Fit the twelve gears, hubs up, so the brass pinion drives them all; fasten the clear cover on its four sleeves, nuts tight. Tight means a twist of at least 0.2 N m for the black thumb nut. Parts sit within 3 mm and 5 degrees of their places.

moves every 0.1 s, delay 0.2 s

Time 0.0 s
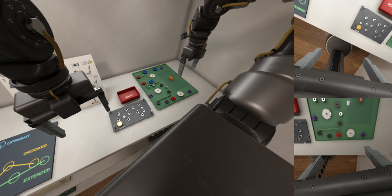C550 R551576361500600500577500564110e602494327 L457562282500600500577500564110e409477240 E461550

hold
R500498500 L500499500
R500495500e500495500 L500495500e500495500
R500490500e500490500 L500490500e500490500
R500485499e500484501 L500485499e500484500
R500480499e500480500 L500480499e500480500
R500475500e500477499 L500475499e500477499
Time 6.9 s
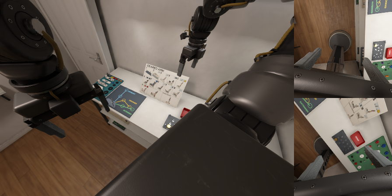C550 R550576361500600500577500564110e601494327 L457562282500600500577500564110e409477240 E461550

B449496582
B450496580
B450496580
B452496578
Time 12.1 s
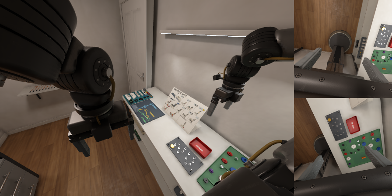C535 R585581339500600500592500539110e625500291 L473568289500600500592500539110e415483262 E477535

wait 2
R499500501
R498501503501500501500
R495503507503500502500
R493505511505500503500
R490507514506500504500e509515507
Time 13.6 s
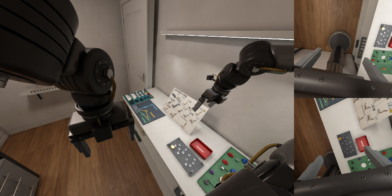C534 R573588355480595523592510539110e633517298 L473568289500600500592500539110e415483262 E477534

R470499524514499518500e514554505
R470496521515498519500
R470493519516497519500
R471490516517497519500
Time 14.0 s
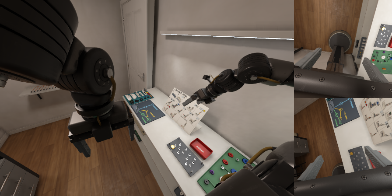C534 R562588365460583539588523542110e638535301 L473568289500600500592500539110e415483262 E477534

R475486515518498519500e502569498
R479483514518500520500e499571494
R486481514518503520500e495571490
R494479513518506519500e490570487
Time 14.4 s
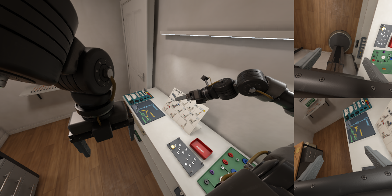C534 R550584372439558554579534552110e641560301 L473568289500600500592500539110e415483262 E477534

R501478512518508519500e485571484
R509480511517511518500e480571482
R518483510515515518500e475568479
R526487509513518517500e470565476
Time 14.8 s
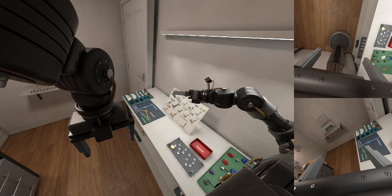C534 R547577378432525569572541556110e637588296 L473568289500600500592500539110e415483262 E477534

R534492507511520517500e465563474
R540498505508521516500e461559472
R546506501505523515500e457555470
R549514497502524514500
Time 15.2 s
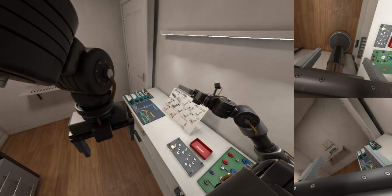C534 R557571382448496585573549547110e626614287 L473568289500600500592500539110e415483262 E477534

R551523493499525514500
R551530489497525513500
R553537483494525513500
R557546477490526515500
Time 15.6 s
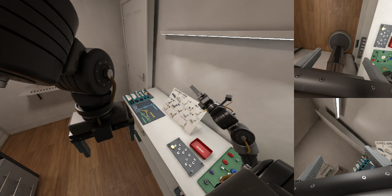C534 R577576381480485597574563524110e609634274 L473568289500600500592500539110e415483262 E477534

R565555468487528519500e448524466
R578566454485531524500e449519464
R588573438485535529500e457512462
R588569426487537530500e468505465
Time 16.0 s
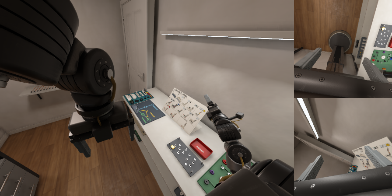C534 R601594372518498598562578490110e589646260 L473568289500600500592500539110e415483262 E477534

R582561419491537529500e477502470
R571549417494536526500e483500475
R561541416497535522500e487499479
R550532418499533519500e489499482
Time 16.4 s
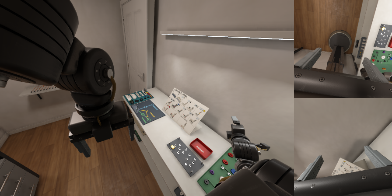C534 R635622344556530577513589456110e576648244 L473568289500600500592500539110e415483263 E477534

R541527420500531516500e490499485
R532519426501528513500e491498488
R526515432502525511500e493498489
R520512439502523509500e494498491
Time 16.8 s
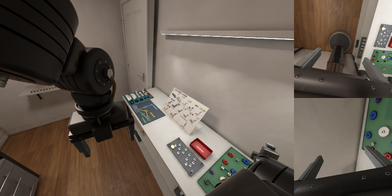C534 R654635315572548549472586457110e572647234 L473568289500600500592500539110e415483262 E477534

R515508449501519506500e496499492
R510505459501516505500e497499492
R507503467501512503500e499498494
R505501477501508502500e500498496
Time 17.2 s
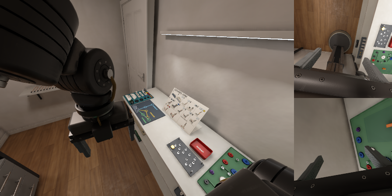C534 R663642289577559525447581473110e570646229 L473568289500600500592500539110e415483263 E477534

R503500487500505501500e500499497
R501499496e501499499
R500500499
hold
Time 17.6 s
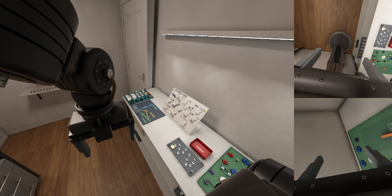C534 R666644277577562514441578482110e569646227 L473568289500600500592500539110e415483262 E477534

hold
R504494504500499499500e488514549
R504496503500500500500e476522598
R497508501500501504500e473516612
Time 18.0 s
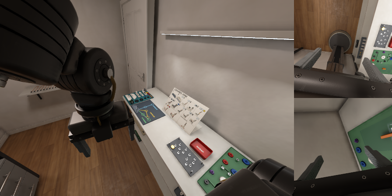C534 R666644276577562513440578482110e569646227 L473568289500600500592500539110e415483262 E477534

R493516501498500508500e486504569
R493517504497499510500e502499522
R494518507496499512500e513499491
R493521512496498513460e517499483
